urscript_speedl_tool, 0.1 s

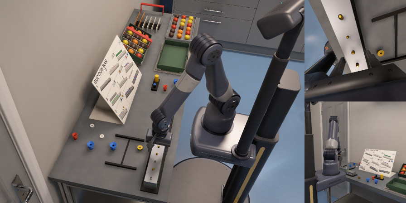R 78 1149 833, 0 100 0, -98 0 20, 66. Base. Camera 1213, 3 71 71, 100 -5 0

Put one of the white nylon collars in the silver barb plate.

speedl(in_tool([-0.008, 0.028, -0.100, 0.00, -0.01, 0.09]), a=5)
rq_move(102)
set_base([0.000, 0.000, 0.00])
